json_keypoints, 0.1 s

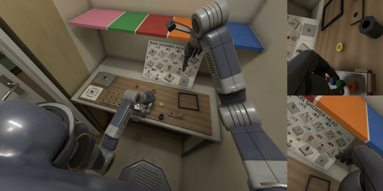R 592 16 372, 0 0 -100, 100 0 0, 96, tips 15 -12 123, 21 106 124, 4 106 125, -13 107 122, -28 104 102. L 503 167 48, 25 24 -94, -71 71 -1, 5, tips 16 -32 124, 16 -60 126, 7 -45 64, -10 -43 57, -22 -41 52. Camera 103 29 689, 56 24 -80, 39 -92 0
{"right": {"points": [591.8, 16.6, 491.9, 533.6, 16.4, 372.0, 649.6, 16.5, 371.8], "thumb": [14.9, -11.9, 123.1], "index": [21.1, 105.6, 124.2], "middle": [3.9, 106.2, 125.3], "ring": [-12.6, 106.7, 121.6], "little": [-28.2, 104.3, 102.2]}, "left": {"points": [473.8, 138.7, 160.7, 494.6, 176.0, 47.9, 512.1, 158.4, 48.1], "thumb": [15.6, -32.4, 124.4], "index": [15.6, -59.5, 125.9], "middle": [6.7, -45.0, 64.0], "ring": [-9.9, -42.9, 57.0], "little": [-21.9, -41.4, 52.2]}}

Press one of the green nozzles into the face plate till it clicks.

{"right": {"points": [591.8, 16.8, 491.9, 533.6, 16.6, 372.0, 649.6, 16.7, 371.8]}, "left": {"points": [473.9, 138.6, 159.1, 496.3, 174.2, 46.3, 510.4, 160.1, 46.4], "thumb": [16.6, -41.4, 121.4], "index": [16.8, -50.9, 123.5], "middle": [6.7, -45.1, 63.6], "ring": [-9.9, -43.1, 56.7], "little": [-20.9, -41.4, 51.2]}}
